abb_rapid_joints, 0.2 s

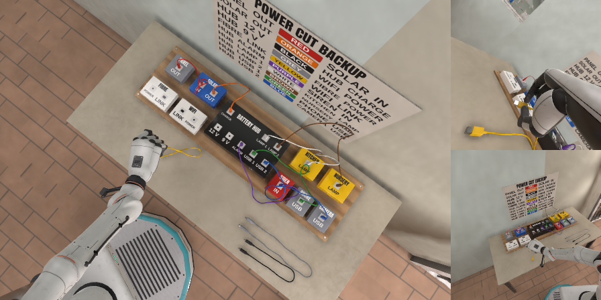R joints -36 15 133 -6 -36 3, 524 393 119, 42 19 -89, 48 78 40, 1, tips 25 50 155, 26 81 157, 9 64 90, -14 61 79, -31 59 72. Torso joints 487. Base. Camera 651 96 1277, 7 13 -99, 86 -51 0
MoveAbsJ [-36.2,15.3,132.7,-6.3,-35.7,2.7], vmax, fine, tool0;
g_MoveTo 1.0;
Set_thumb [24.8,50.1,154.9];
Set_index [26.1,80.8,156.8];
Set_middle [9.3,64.0,89.5];
Set_ring [-14.5,61.2,79.5];
Set_little [-31.1,59.3,72.3];
Set_torso [487.2];
Set_base [0.0,0.0,0.0];

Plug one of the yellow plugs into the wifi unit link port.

MoveAbsJ [-35.5,16.6,130.9,-9.0,-37.8,-1.0], vmax, fine, tool0;
g_MoveTo 0.0;
Set_thumb [25.4,58.6,150.8];
Set_index [27.1,72.5,152.4];
Set_middle [9.3,63.8,90.2];
Set_ring [-14.9,61.3,79.3];
Set_little [-30.1,59.0,73.1];
Set_base [0.1,0.1,0.0];
